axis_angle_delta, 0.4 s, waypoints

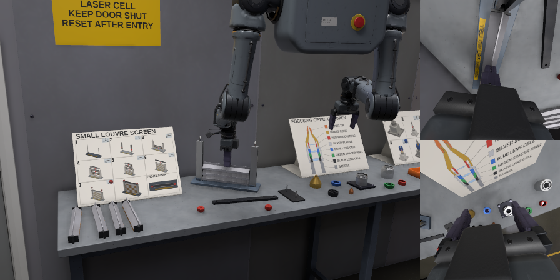R 365 -322 267, 28 -6 -96, -6 -100 4, 94. L 373 218 106, -1 0 -100, -89 46 1, 1. Base. Camera -1164 620 643, 95 -20 -26, -20 -98 2

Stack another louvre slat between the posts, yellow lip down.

right position: 0.0 0.0 0.0; rotation: 0.02 0.97 -0.24 0.6
left position: 0.0 -0.1 -0.4; rotation: -0.91 -0.03 0.41 0.2; gripper: 2.2
base: 0.0 0.0 0.0
